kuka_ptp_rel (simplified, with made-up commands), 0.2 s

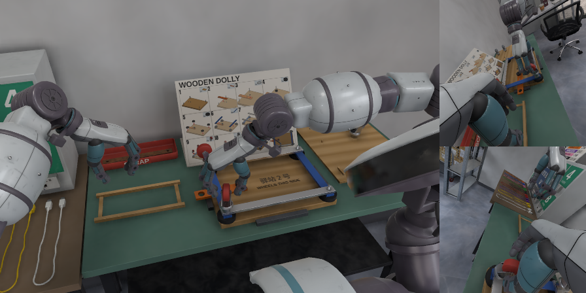R joints 139 27 -97 113 91 -49 15, 617 160 121, 0 0 -100, 28 96 0, 43, tips 22 28 152, 29 90 154, 6 92 154. L joints 118 77 -62 99 118 -84 -45, 658 433 213, 0 0 -100, -34 94 0, 42, tips 21 -27 153, 29 -90 155, 5 -89 155. Torso joints 280. Base. Camera -89 341 771, 80 -19 -57, -25 -97 -3

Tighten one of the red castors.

R: PTP_REL {A1 -0.61, A2 -0.12, A3 -0.44, A4 0.21, A5 -1.38, A6 0.33, A7 1.06}
R: GRIP(45.1)
R: SET_thumb({thumb_x 0.0, thumb_y -2.2, thumb_z 0.6})
R: SET_middle({middle_x 0.2, middle_y 0.8, middle_z 1.0})
L: PTP_REL {A1 -0.04, A2 0.03, A3 -0.02, A4 -0.04, A5 0.03, A6 0.02, A7 -0.08}
L: GRIP(42.1)
